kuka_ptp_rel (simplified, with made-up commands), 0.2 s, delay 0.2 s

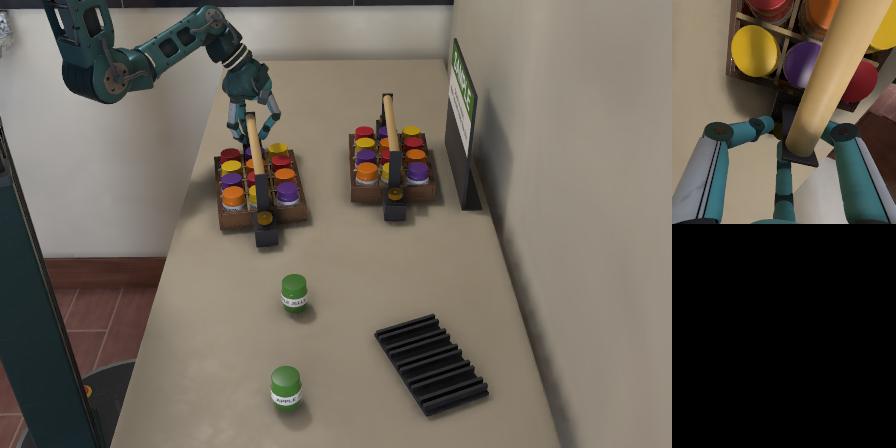R joints -32 -1 98 -35 -77 -118, 390 120 901, 0 0 -100, -88 47 0, 27, tips 0 -23 151, 18 11 151, -19 11 151. Torso joints 843. Base. Camera -4 -1166 1632, 34 74 -59, 91 -42 -1

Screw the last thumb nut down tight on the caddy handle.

PTP_REL {A1 0.10, A2 -0.07, A3 0.04, A4 0.11, A5 0.25, A6 -0.27}
GRIP(32.9)
